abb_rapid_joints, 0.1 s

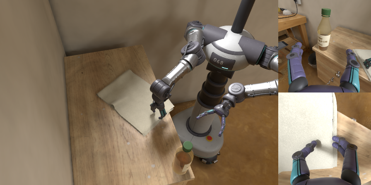R joints 109 -23 -48 50 -126 78 89, 457 -148 902, 0 0 -100, 26 97 0, 30, tips 0 -21 96, 8 20 96, -8 20 97. L joints 121 32 57 110 23 50 16, 479 73 1023, 93 -23 -27, -24 -97 0, 83, tips 0 50 96, 8 -49 96, -8 -49 97. Torso joints 267. Camera 1003 78 1790, -54 -32 -78, -51 86 0
T_ROB_R: MoveAbsJ [109.1,-23.2,-48.4,50.0,-125.6,77.7,88.9], vmax, fine, tool0;
T_ROB_R: g_MoveTo 30.0;
T_ROB_R: Set_thumb [0.0,-21.2,96.0];
T_ROB_R: Set_index [7.6,20.1,96.5];
T_ROB_R: Set_middle [-7.6,20.1,96.8];
T_ROB_L: MoveAbsJ [120.6,32.0,56.9,109.8,23.0,49.6,15.6], vmax, fine, tool0;
T_ROB_L: g_MoveTo 83.2;
T_ROB_L: Set_thumb [0.0,49.8,95.8];
T_ROB_L: Set_index [7.6,-49.3,96.4];
T_ROB_L: Set_middle [-7.6,-49.2,96.6];
Set_torso [266.5];

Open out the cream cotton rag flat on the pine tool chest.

T_ROB_R: MoveAbsJ [109.2,-23.1,-45.8,51.4,-127.5,75.3,88.9], vmax, fine, tool0;
T_ROB_R: g_MoveTo 30.2;
T_ROB_R: Set_thumb [0.0,-22.3,96.2];
T_ROB_R: Set_index [7.6,20.2,96.7];
T_ROB_R: Set_middle [-7.6,20.3,96.9];
T_ROB_L: Set_thumb [0.0,49.6,96.5];
T_ROB_L: Set_middle [-7.6,-48.7,96.2];
